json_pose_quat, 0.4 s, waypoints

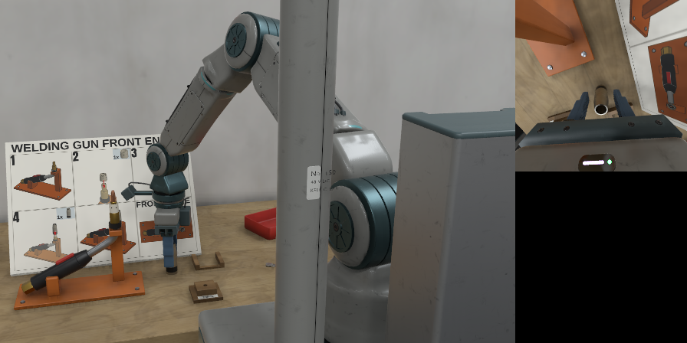R 591 213 840, 0 1 -100, 97 -25 0, 46. Base. Camera -571 330 1373, 93 -25 -28, -26 -97 1
{"arm": {"position": [0.591, 0.213, 0.840], "rotation": [0.003, -0.790, -0.613, -0.002], "gripper": 0.046}, "base": [0.000, 0.000, 0.000]}

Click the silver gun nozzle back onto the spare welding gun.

{"arm": {"gripper": 0.011}}
